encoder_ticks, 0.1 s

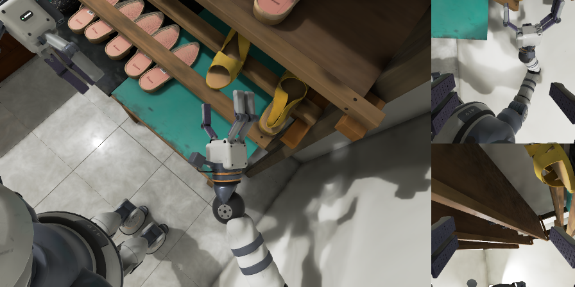R joints 97 56 97 123 -26 25 51, 495 -53 273, 70 68 24, -19 50 -85, 120. L joints 135 61 98 100 -33 -77 59, 339 128 326, 5 -82 -58, 9 -57 82, 120. Torso joints 422. Camera 296 -158 726, 24 11 -96, 64 -76 7
3156,2683,3157,3452,1750,2331,2624,120,3586,2739,3166,3180,1671,1175,2722,120,422

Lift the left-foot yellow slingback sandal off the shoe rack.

3093,2681,3224,3395,1609,2199,2642,120,3559,2726,3180,3159,1664,1167,2590,120,422
